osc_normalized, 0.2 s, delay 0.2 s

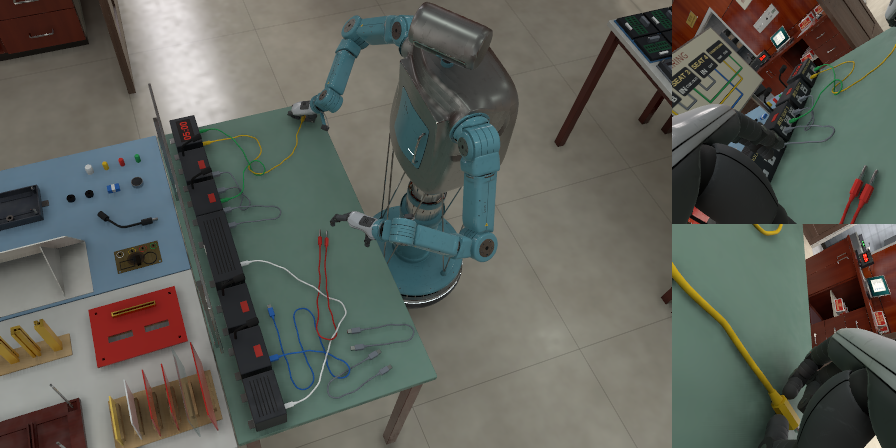R 364 -376 -3, -16 -31 -94, 84 -54 3, 9, tips 17 30 106, 18 64 107, 6 43 74. L 421 255 183, 19 -23 -96, -61 73 -29, 96, tips 15 12 123, 21 -106 124, 4 -106 125. Base. Camera 879 1165 1795, -22 -50 -84, -94 34 4

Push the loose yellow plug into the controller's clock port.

[0.000, 0.000, 0.000, 0.000, 0.000, 0.000, 1.00, 0.002, 0.006, 0.000, 0.002, -0.007, 0.000, 0.000, 0.000, -0.016, 0.000, 0.000, 0.000, 0.000, 0.000, 0.000, -1.00, 0.000, 0.000, 0.000, 0.000, 0.000, 0.000, 0.000, 0.000, 0.000, 0.000, 0.000, 0.000]
